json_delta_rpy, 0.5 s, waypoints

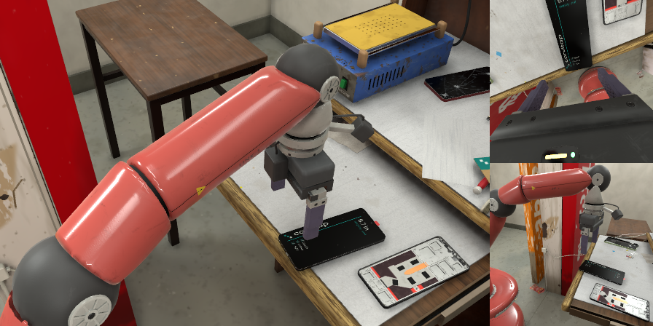R 600 114 92, -1 -1 -100, -16 -99 1, 96. Camera 264 -279 649, 39 62 -68, 84 -54 0

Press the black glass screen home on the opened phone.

{"arm": {"position": {"x": -21.2, "y": 10.2, "z": 13.7}, "rotation": {"roll": 0.0, "pitch": 0.1, "yaw": 0.0}}}
